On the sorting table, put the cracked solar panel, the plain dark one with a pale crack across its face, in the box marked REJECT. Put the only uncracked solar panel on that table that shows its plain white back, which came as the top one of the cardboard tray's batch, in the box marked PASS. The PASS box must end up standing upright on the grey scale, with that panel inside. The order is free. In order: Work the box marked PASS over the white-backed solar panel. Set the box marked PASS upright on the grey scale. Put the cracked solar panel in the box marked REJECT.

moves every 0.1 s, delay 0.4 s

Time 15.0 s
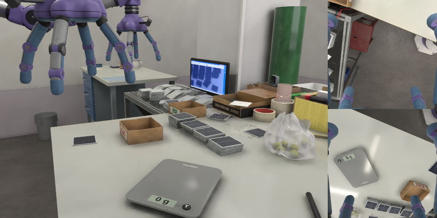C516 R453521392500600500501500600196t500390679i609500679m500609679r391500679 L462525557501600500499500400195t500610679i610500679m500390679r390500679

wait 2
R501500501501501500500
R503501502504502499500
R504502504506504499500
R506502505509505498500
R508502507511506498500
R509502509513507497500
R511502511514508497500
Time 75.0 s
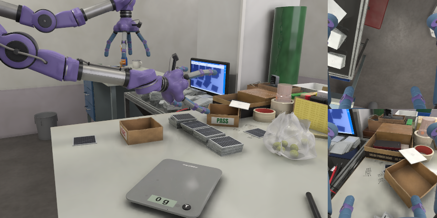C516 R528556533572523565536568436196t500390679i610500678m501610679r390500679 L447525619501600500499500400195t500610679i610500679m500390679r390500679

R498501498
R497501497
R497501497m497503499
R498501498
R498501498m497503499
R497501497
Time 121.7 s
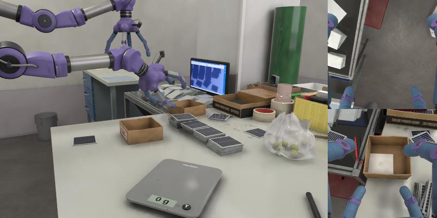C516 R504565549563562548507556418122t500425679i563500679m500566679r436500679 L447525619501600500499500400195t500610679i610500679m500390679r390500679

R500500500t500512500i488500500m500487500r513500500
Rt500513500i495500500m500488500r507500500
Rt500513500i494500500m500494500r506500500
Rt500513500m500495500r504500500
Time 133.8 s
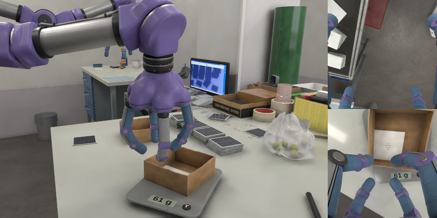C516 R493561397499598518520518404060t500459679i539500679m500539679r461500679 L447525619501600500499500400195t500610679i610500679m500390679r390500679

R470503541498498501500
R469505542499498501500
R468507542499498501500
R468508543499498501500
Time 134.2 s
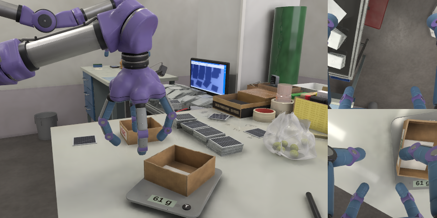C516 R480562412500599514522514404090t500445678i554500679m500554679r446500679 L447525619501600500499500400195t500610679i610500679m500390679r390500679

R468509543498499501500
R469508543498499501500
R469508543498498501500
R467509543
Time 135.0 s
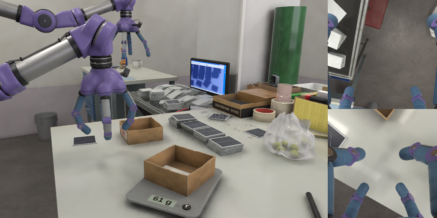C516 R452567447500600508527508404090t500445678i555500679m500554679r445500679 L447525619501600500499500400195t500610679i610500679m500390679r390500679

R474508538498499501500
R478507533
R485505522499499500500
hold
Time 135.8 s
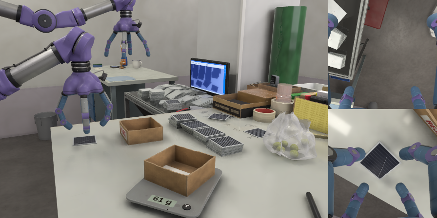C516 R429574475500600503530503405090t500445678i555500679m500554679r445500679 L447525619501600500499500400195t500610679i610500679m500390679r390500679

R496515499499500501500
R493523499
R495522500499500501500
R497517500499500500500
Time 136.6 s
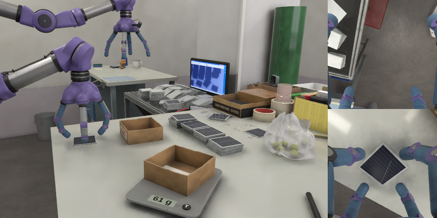C516 R427583475498600502530502405090t500445678i555500679m500554679r445500679 L447525619501600500499500400195t500610679i610500679m500390679r390500679

R499504500500500500500i501500501m501501501
hold
Rm501502501
Rt500501501i499500501m501499501r502500501
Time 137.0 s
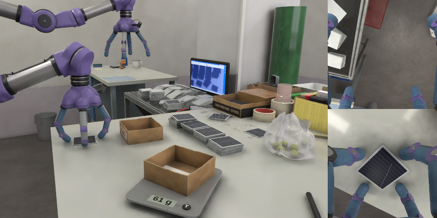C516 R427586475500600500530501405090t500445678i554500678m499554678r445500679 L447525619501600500499500400195t500610679i610500679m500390679r390500679

Rt500511500i489500500m501489500r511500500
Rt500512500i488500500m501488500
Rt500512500i488500500m500487500r512500500
Rt500512500i488500500m500488500r512500500
Rt500511500i488500500m500488500r511500500
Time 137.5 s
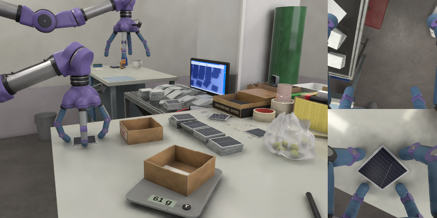C516 R427586475500600500530500405089t500445679i554500679m499554679r445500679 L447525619501600500499500400195t500610679i610500679m500390679r390500679

Rt500505500i494500500m500494500r511500500
R499503501t500504498i494500497m500494497r506500497
R499500501t500508495i487500494m500487494r512500494
R500497501t500513494i481500491m500480491r519500491
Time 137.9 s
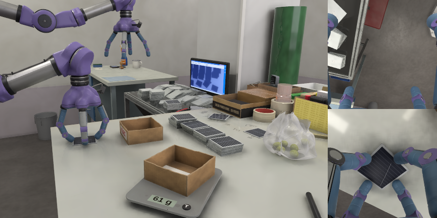C516 R427586475500600500530500405062t500460679i541500679m500542679r457500679 L447525619501600500499500400195t500610679i610500679m500390679r390500679

R501493500501500500500t500514494i479500491m500479491r520500491
R503491500r520500492
R503491501501500501500
R502494501
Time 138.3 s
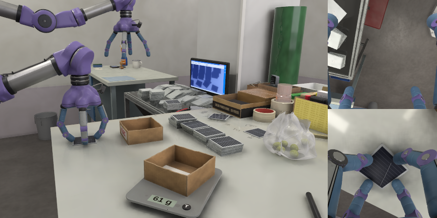C516 R427585475500600500530500405060t500462679i541500680m500541680r458500680 L447525619501600500499500400195t500610679i610500679m500390679r390500679

hold
hold
R505490501500497499500
R511479502501494497500
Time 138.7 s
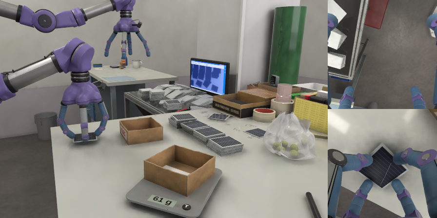C516 R428582475499600501530501405060t500462679i541500680m500541680r458500679 L447525619501600500499500400195t500610679i610500679m500390679r390500679

R515474503501492497500
R518475503500492497500
R523480504500489498500
R528485504500485499500
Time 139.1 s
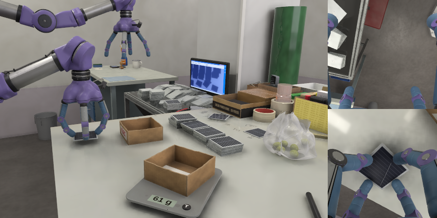C516 R429580475499600501532501405060t500462679i541500680m500541680r458500679 L447525619501600500499500400195t500610679i610500679m500390679r390500679

R533492505500482500500
R537496508499480500500
R539499508499479500500
R540501507499479500500
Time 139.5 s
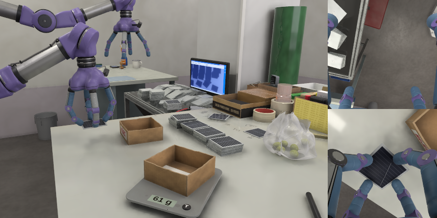C516 R437570477503600503544501410060t500462679i541500680m500541680r458500679 L447525619501600500499500400195t500610679i610500679m500390679r390500679

R541502505499479500500
R541501506499479500500
R540500507499479500500
R537500506499481499500
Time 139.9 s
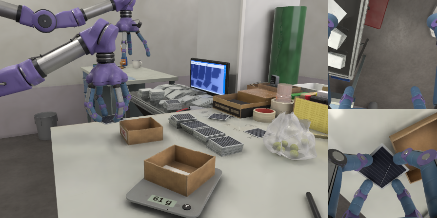C516 R452568481502600502568500427060t500462679i541500680m500541680r458500679 L447525619501600501499501400195t500610679i610500679m500390679r390500679

R524500504500488499500
hold
hold
hold
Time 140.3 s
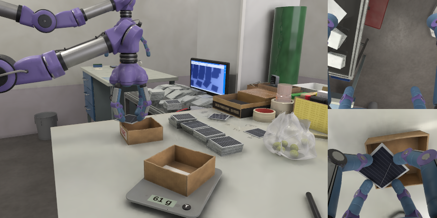C516 R469569484499600500587501451060t500462679i541500680m500541680r458500679 L447525619501600501499501400195t500610679i610500679m500390679r390500679

R500500500500500499500
R501505500500499499500
R501512499
R501517498500499500500
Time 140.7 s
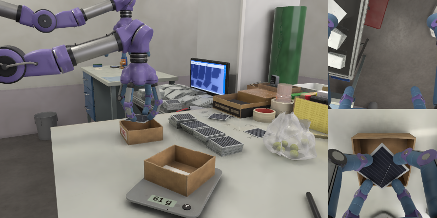C516 R475568485499600500592501461060t500462679i541500680m500541680r458500679 L447525619501600500499500400195t500610679i610500679m500390679r390500679

R501517499500499500500
R500517500
R500518500
R500518500
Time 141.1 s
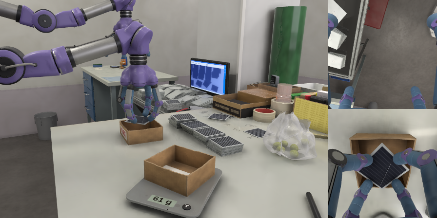C516 R475571485500600500592500461060t500462679i541500680m500541680r458500679 L447525619501600500499500400195t500610679i610500679m500390679r390500679

R500518500
R500513500
R500506500
hold
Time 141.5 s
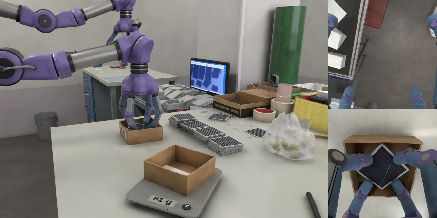C516 R476578484500600500593500462060t500462679i541500680m500541680r458500679 L447525619501600500499500400195t500610679i610500679m500390679r390500679

R500500500
hold
hold
Rt500509496i485500494m500485494r515500494
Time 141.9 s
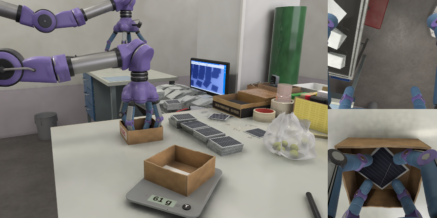C516 R476584484500600500593500462060t500462679i541500680m500541680r458500679 L447525619501600500499500400195t500610679i610500679m500390679r390500679

Rt500501498i495500497m500495497r506500497
Rt500495500i502500499m500502499r499500499
Rt500494500i503500499m500503499r498500499
Ri503501500m500504500r498501500
R500498500t500498500m500502500
R500489500
R499478500
R500472501
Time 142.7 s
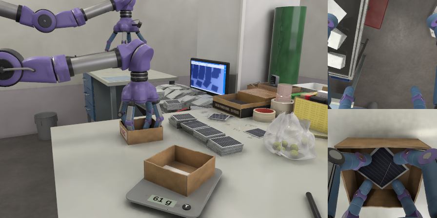C516 R476584484500600500593500462065t500458679i542500679m500542679r457499678 L447525619501600500499500400195t500610679i610500679m500390679r390500679

R500472500
R497472498
R492472497
R487473495
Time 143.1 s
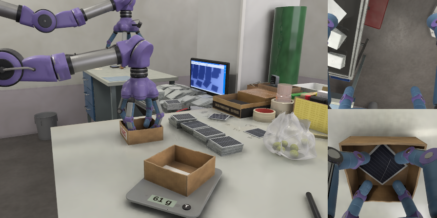C516 R476579484500600500593500462069t500456679i544500679m500544679r456500679 L447525619501600500499500400195t500610679i610500679m500390679r390500679

R484476494
R489486496
R496496499
hold
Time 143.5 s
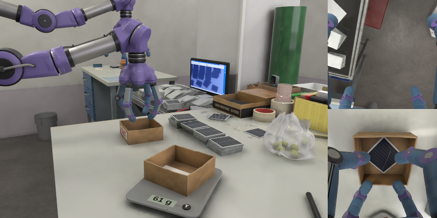C516 R474567484501600500593499462069t500456679i544500679m500544679r456500679 L447525619501600500499500400195t500610679i610500679m500390679r390500679

R500500500
hold
hold
hold
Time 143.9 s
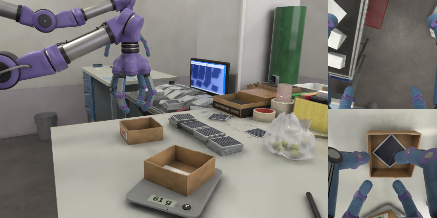C516 R470560482501600500593499462069t500456679i544500679m500544679r456500679 L447525619501600500499500400195t500610679i610500679m500390679r390500679

hold
hold
hold
hold
